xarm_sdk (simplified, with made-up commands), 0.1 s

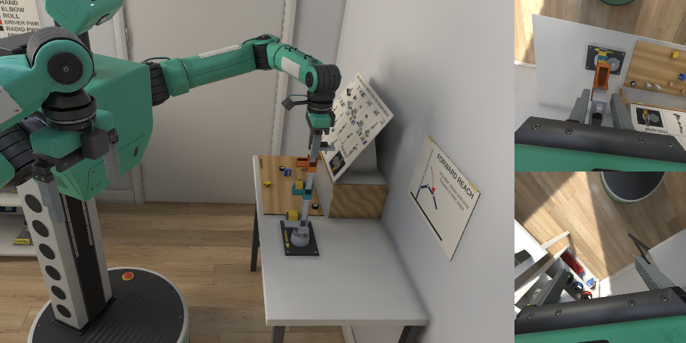R 399 -360 524, 1 -1 -100, 0 100 -1, 110. L 608 271 353, 2 0 -100, -44 90 -1, 34. Base. Camera 822 -742 903, -30 79 -53, 92 39 6
right.set_servo_cartesian([399.1, -359.9, 524.3, -179.7, 0.6, -179.9])
right.set_gripper_position(850)
left.set_servo_cartesian([608.1, 271.5, 352.9, -179.6, 0.9, -154.1])
left.set_gripper_position(264)
base.move(0.0, 0.0, 0.0)

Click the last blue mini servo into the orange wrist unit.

right.set_servo_cartesian([399.4, -359.9, 524.2, -179.6, 0.6, -179.9])
left.set_servo_cartesian([608.4, 271.6, 375.9, -179.6, 0.9, -154.1])
base.move(0.1, 0.0, 0.0)
